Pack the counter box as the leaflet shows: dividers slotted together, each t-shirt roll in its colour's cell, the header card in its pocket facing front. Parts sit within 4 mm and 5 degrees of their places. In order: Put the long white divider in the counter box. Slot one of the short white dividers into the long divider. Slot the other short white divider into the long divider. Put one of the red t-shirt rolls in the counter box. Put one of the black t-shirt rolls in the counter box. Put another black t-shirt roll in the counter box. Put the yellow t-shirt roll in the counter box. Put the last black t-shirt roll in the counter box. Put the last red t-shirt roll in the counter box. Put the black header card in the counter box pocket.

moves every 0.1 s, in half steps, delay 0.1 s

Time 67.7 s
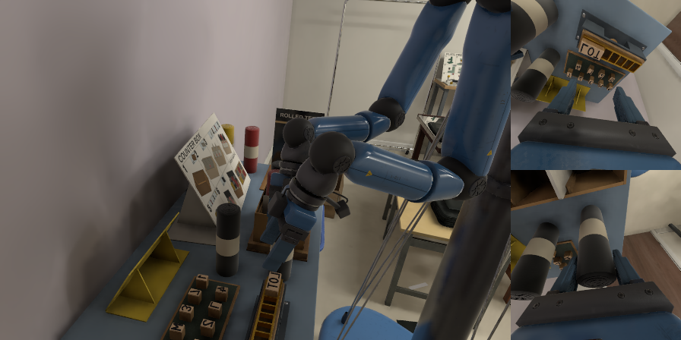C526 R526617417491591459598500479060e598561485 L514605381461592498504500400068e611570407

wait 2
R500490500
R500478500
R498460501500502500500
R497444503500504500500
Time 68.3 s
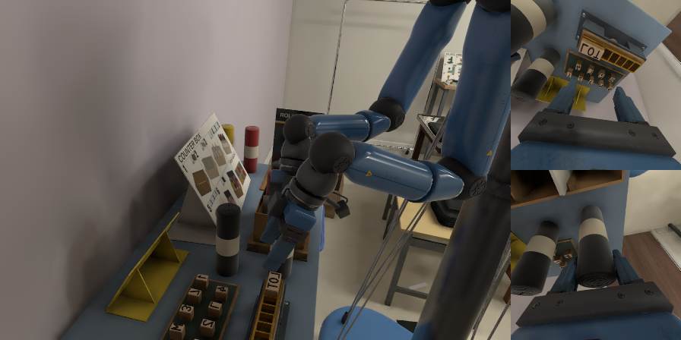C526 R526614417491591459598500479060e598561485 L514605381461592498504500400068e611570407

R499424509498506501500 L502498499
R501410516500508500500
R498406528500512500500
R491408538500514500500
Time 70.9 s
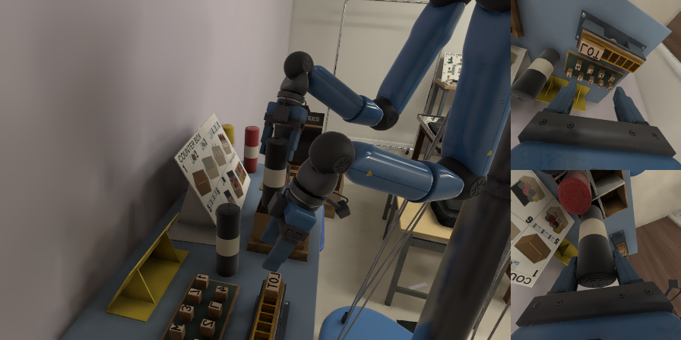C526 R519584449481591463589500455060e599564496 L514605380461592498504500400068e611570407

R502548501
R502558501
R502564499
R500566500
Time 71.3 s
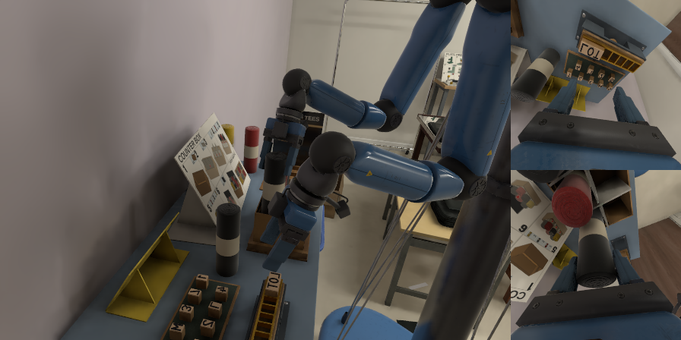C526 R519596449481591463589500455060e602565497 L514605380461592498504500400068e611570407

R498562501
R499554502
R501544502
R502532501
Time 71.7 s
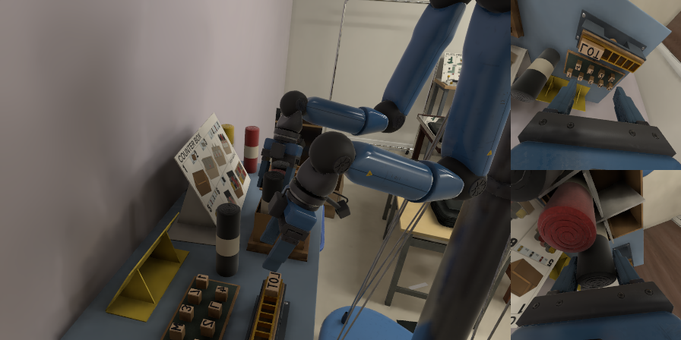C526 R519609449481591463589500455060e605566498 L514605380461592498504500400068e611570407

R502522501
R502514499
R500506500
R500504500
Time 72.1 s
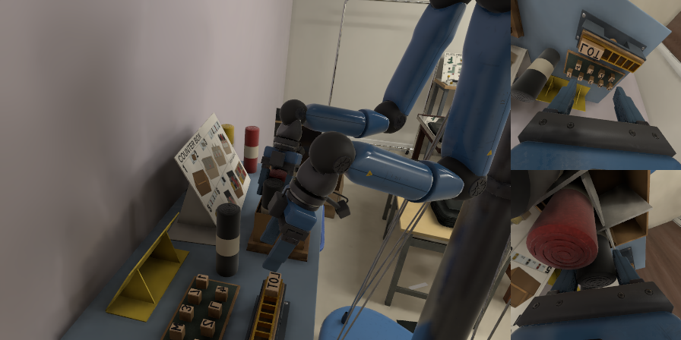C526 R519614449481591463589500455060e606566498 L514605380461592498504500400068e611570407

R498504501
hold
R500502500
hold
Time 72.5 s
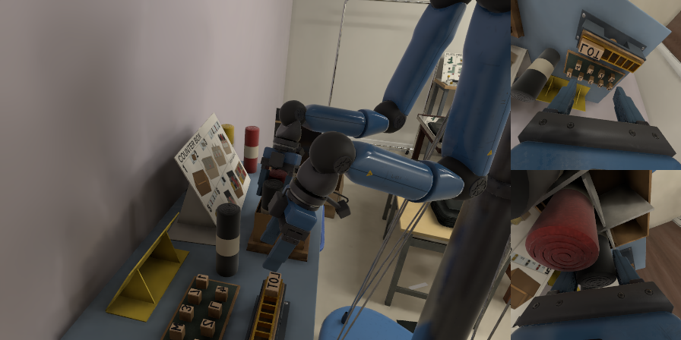C526 R519615449481591463589500455060e605566498 L514605380461592498504500400068e611570407

hold
R500500500
hold
hold
hold
R500498500
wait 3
R500500500500500500514
R500500500500500500509
hold
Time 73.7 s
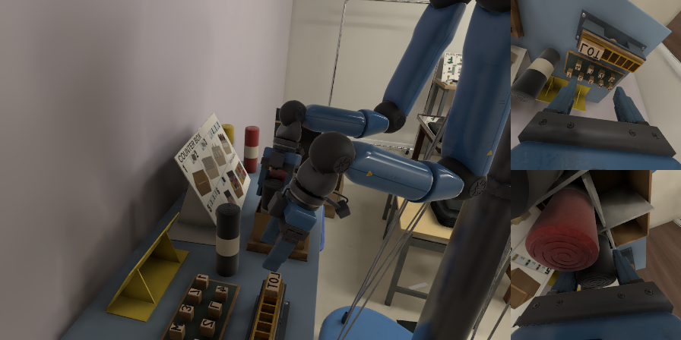C526 R519615449481591463589500455060e605566498 L514605380461592498504500400068e611570407

hold
hold
hold
R502498499
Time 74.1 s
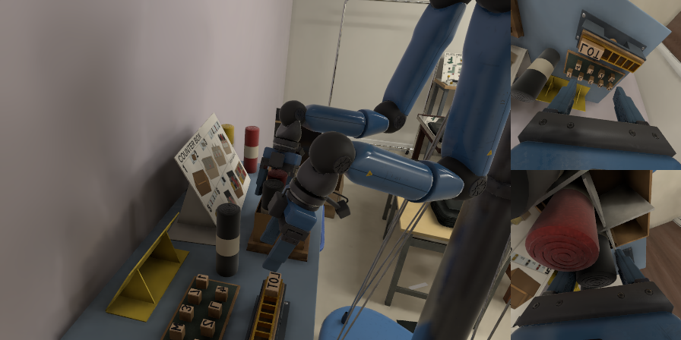C526 R519615449481591463589500455069e605566498 L514605380461592498504500400068e611570407

R502490499
R500478500
R500460500
R498444501500500500516
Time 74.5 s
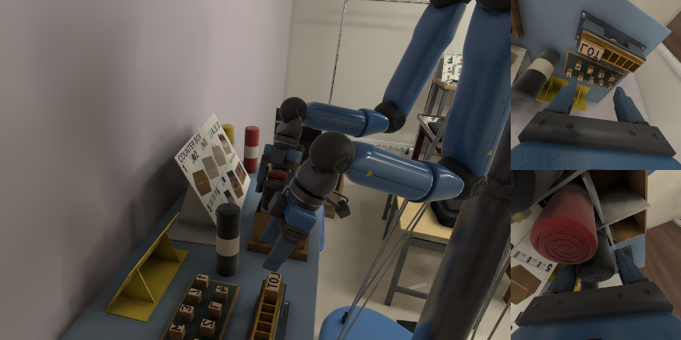C526 R519611449481591463589500455069e605566498 L514605380461592498504500400068e611570407

R497434503500502500500
R494436514498506501500
R488450537498510501500
R479466561500516500500
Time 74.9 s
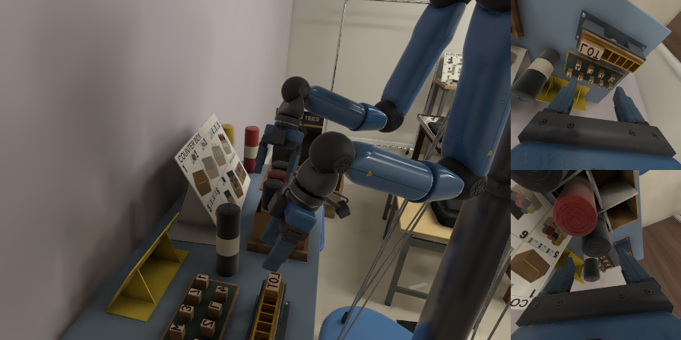C526 R518598452479590463588500452085e604566498 L514605380461592498504500400068e611570407

R470478580498520501500
R464488593498524501500
R464494601498528501500
R465496605499530502500
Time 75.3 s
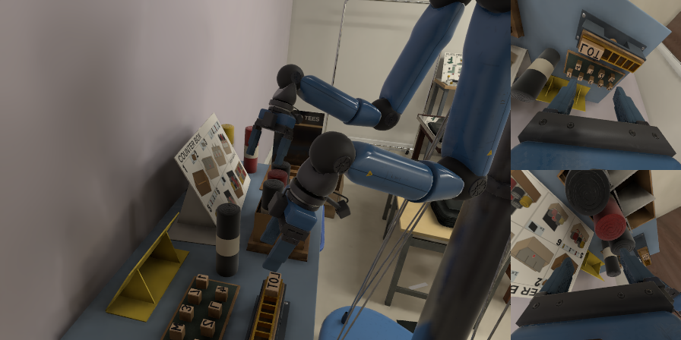C526 R511593470473590466579500438085e602566502 L514605380461592498504500400068e611570407

R465500605499532502500
R467502602499534502500
R465502603499534502500
R465500605499534502500
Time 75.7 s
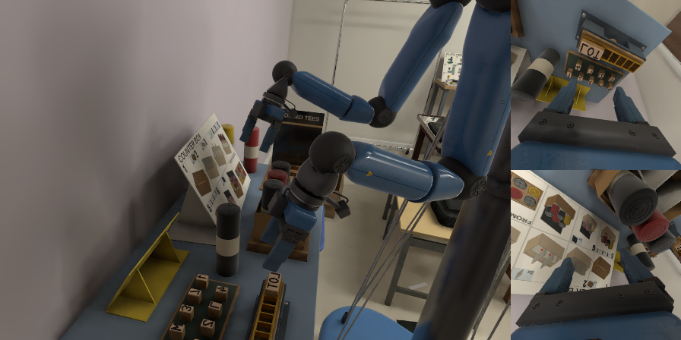C526 R504594493464589472561500421085e601566507 L514605380461592498504500400068e611570407

R465500603499536504500
R467500602499536504500
R467496602499536502500
R467494604501536502500
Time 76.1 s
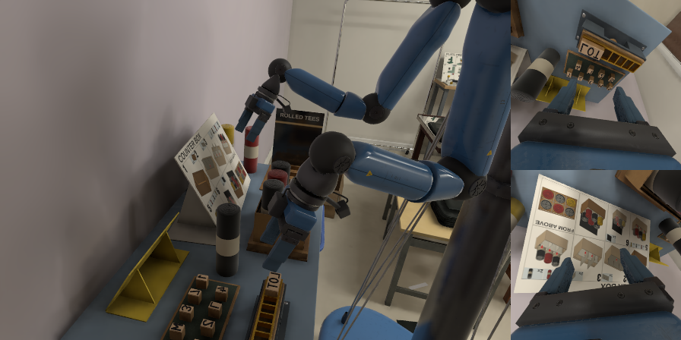C526 R496594516456588481538499408085e599564512 L514605380461592498504500400068e611570407

R467496604501536504500
R467496602501534504500
R469498604501534504500
R469500604501532504500
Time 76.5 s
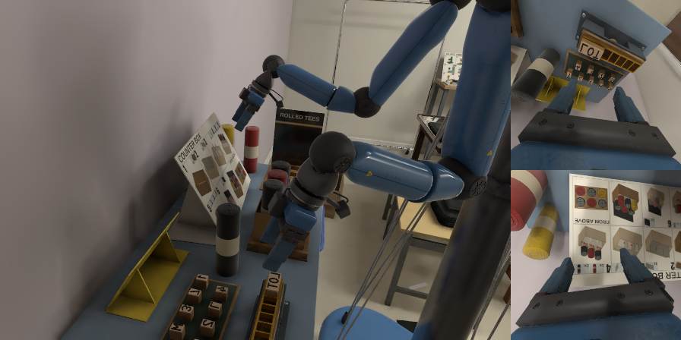C526 R489593539450587494513500401085e593561519 L514605380461592498504500400068e611570407

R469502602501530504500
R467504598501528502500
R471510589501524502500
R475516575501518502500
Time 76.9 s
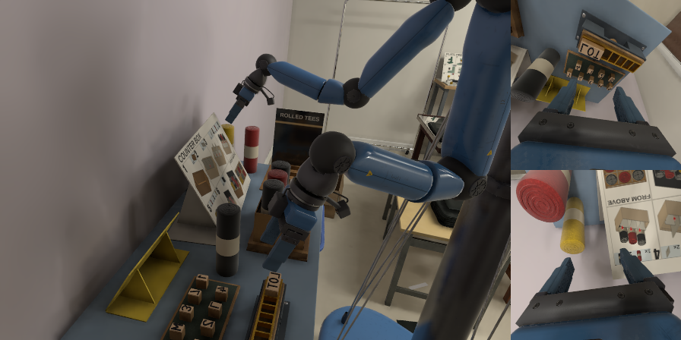C526 R482594561449586505490500400085e586556526 L514605380461592498504500400068e611570407

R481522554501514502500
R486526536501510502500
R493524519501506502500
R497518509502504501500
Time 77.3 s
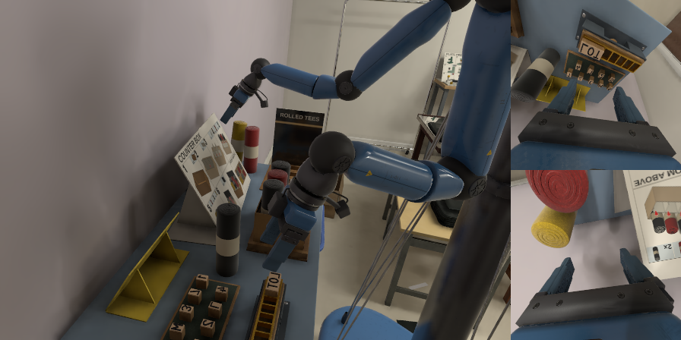C526 R478599572448585510481499402085e581551531 L514605381461592498504500400068e611570407

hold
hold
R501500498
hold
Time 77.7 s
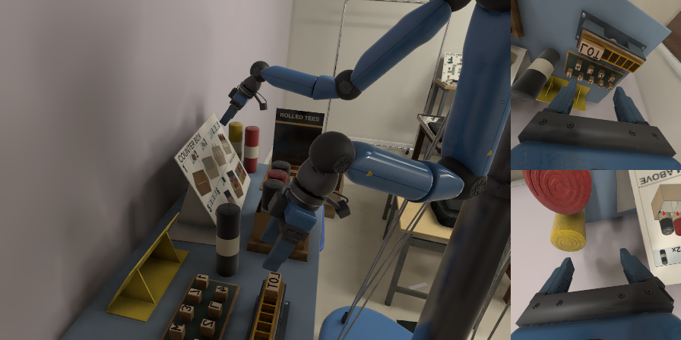C526 R478601573448585511480500402085e580551532 L514605380461592498504500400068e611570407

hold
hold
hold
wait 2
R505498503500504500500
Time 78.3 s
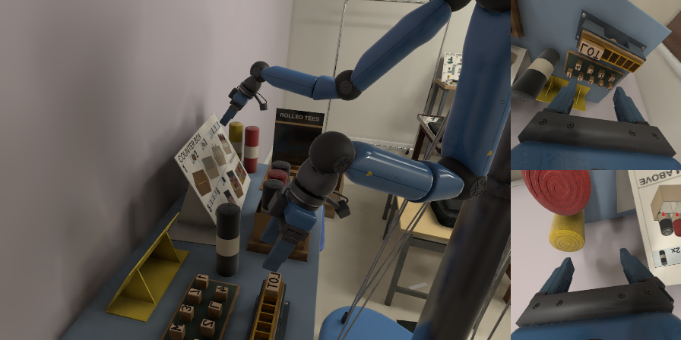C526 R478601572448585511480500402085e581551531 L514605380461592498504500400068e611570407

R510494505500508500500
R517492507500512500500
R524490511498518501500
R528488516500524500500
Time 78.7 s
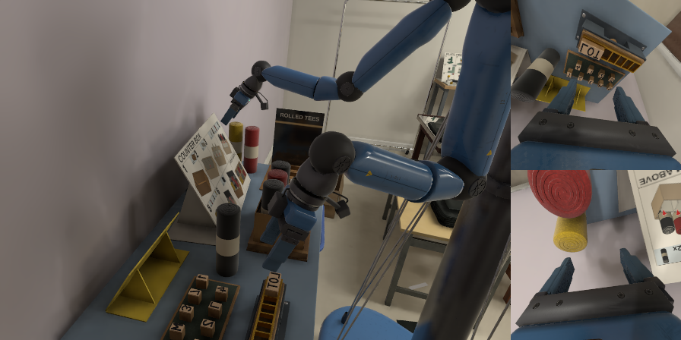C526 R480600573449585514474500403085e582553531 L514605380461592498504500400068e611570407

R531486518500528500500
R533486519500532500500
R536492520500532500500
R531496520500530500500
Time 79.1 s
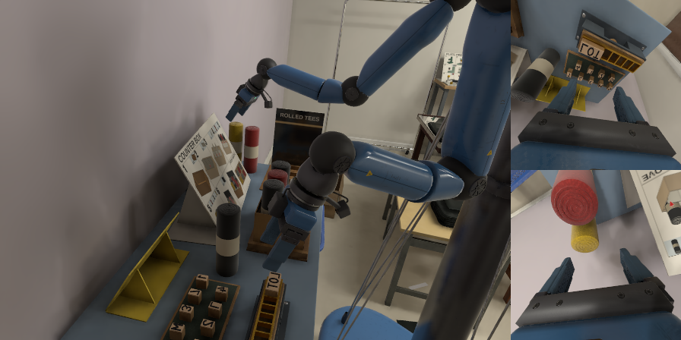C526 R487597577453585524455500411085e586556529 L514605380461592498504500400068e611570407

R529502518499526498500
R521508512500520500500
R515516508500516500500
R510516505500512500500
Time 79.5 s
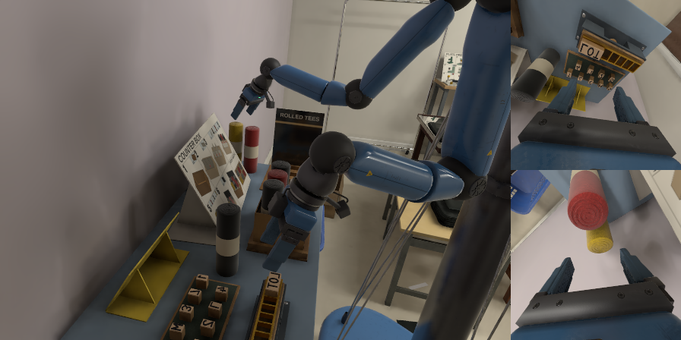C526 R493597581458585532438499421085e589558528 L514605380461592498504500400068e611570407

R505510503500508500500
R502506499
hold
hold
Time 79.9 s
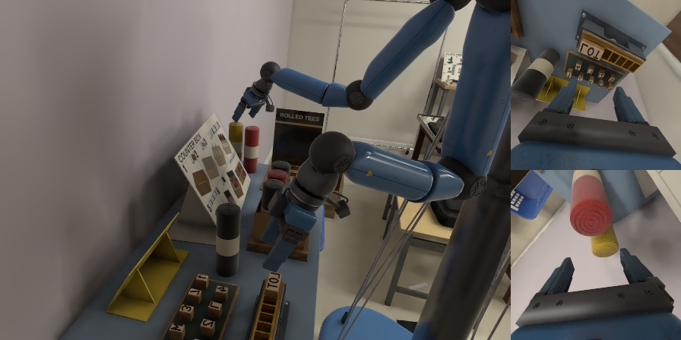C526 R494600582460585535433500426085e589558527 L514605380461592498504500400068e611570407

hold
R498498501500496500500
R496498501500494500500
R492500500500488500500
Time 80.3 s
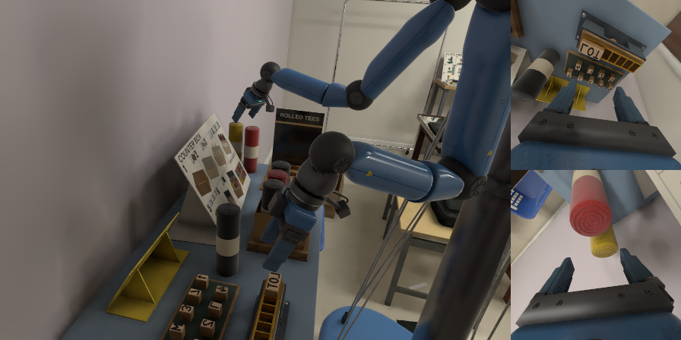C526 R494600582460585534435500424085e589558527 L514605380461592498504500400068e611570407

R489500499500482500500
R489500499500476500500
R487500500500472500500
R485500500500468500500
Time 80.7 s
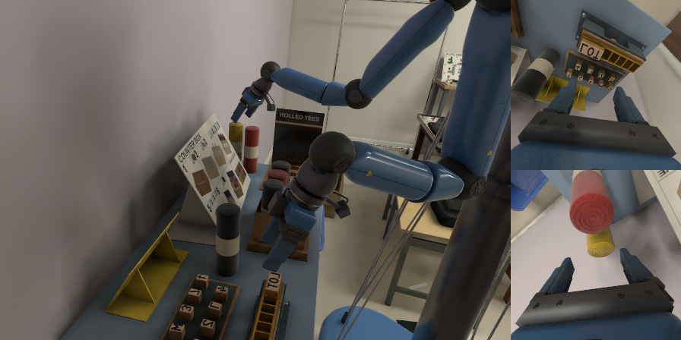C526 R491600582455585528447500415085e589557529 L514605380461592498504500400068e611570407

R487498498500466500500
R489500497500470500500
R489500497500474500500
R489500499500480500500
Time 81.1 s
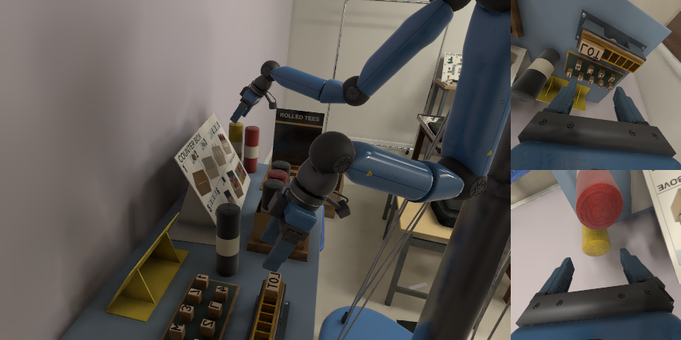C526 R488600581450585517468500405085e588556532 L514605381461592498504500400068e611570407

R492500500500484500500
R494500500500488500500
R496500499
R498500499500498500500
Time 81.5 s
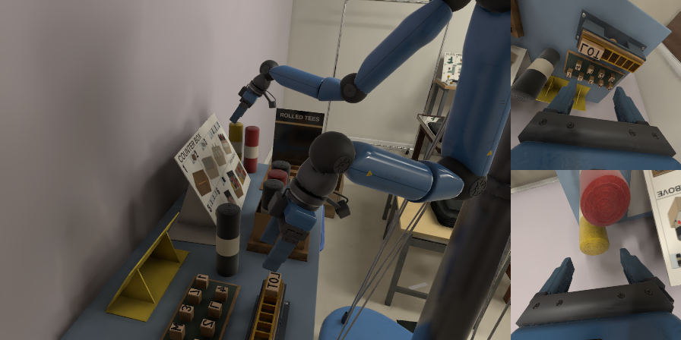C526 R486600581448585511479500402085e586554534 L514605380461592498504500400068e611570407

hold
hold
hold
R502506499
R502518499
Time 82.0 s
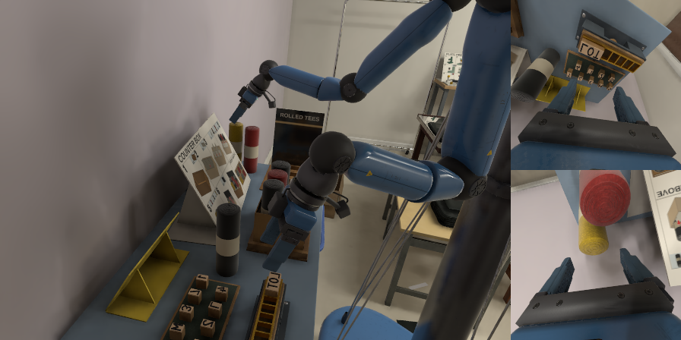C526 R486601581448585511479500402085e586554534 L514605380461592498504500400068e611570407

R502532499
R502542499
R500544500
R501540502
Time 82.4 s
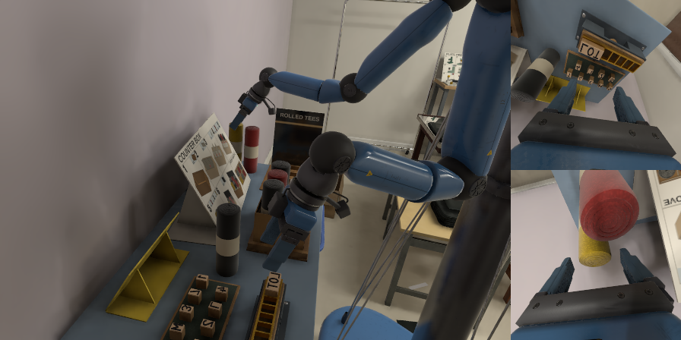C526 R487608581449585511479500402085e586554534 L514605380461592498504500400068e611570407

R501528502
R500518500501500502460
R500508500
R502504499
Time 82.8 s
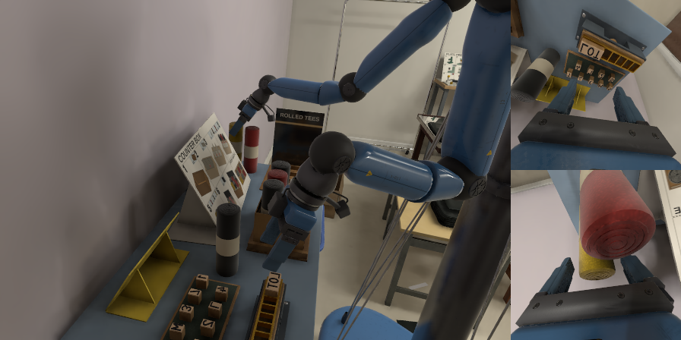C526 R486614581448585511479500402085e585553534 L514605381461592498504500400068e611570407

hold
hold
hold
hold
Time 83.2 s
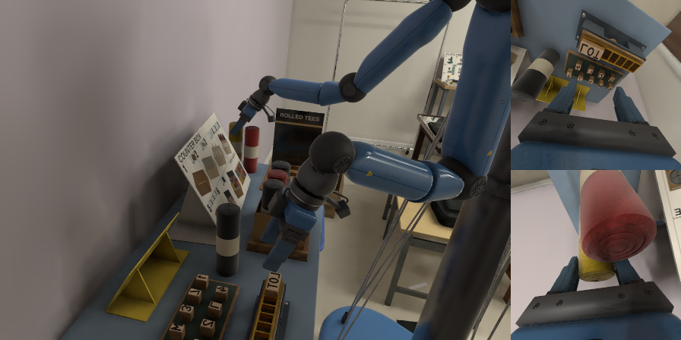C526 R486614581448585511479500402060e585553534 L514605380461592498504500400068e611570407

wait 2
R500490500
R500478500
R500458500500498500500
R500440500
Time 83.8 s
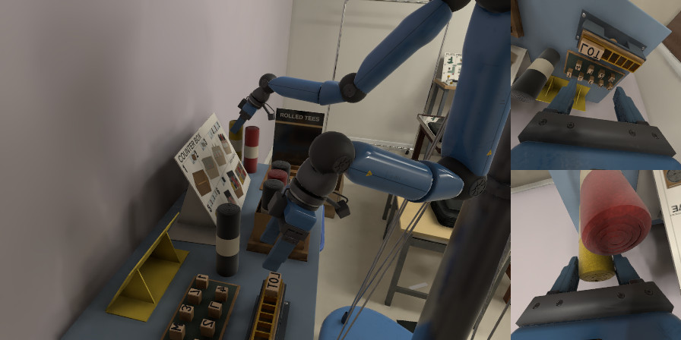C526 R486611581448585511479500402060e586554534 L514605381461592498504500400068e611570407

R502422499500496500500
R502410499500494500500
R500400500500494500500
R498396501500494500500
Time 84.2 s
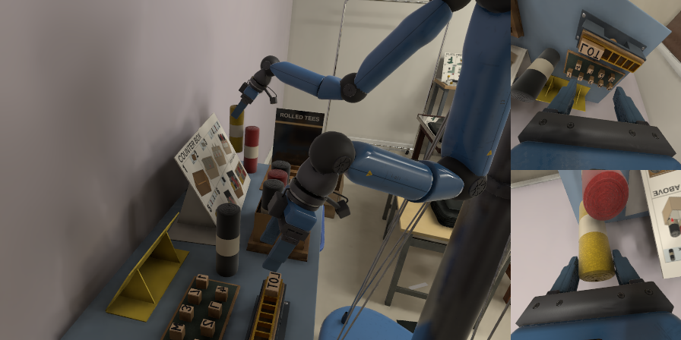C526 R487594581448585509483500402060e586554534 L514605380461592498504500400068e611570407

R499394498500494500500
R500396494500492500500
R506400479500492500500
R514408464500492500500
